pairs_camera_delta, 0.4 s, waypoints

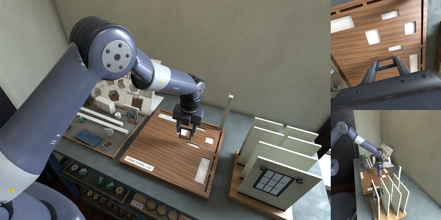R 86 90 737, -2 76 64, 94 23 -25, 52. Base. Camera 660, 1 -76 -65

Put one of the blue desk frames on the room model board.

position x=+46 y=+14 z=+0 rotation rx=-0.1 ry=+3.5 rz=+2.6 grip=-4
